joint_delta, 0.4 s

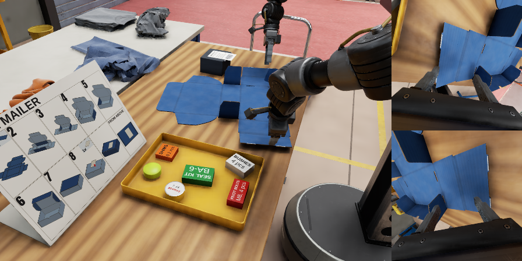R joints 76 50 -115 94 -36 13 -51, 468 -277 74, -3 51 -86, 5 -86 -51, 80. L joints 70 49 -110 103 -34 0 -41, 444 225 66, 3 -51 -86, 5 -86 51, 80. Torso joints 875. Base. Camera 526 1025 635, 16 -78 -60, -98 -20 0

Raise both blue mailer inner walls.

R539446463496409387541500 L551412453508380383619500
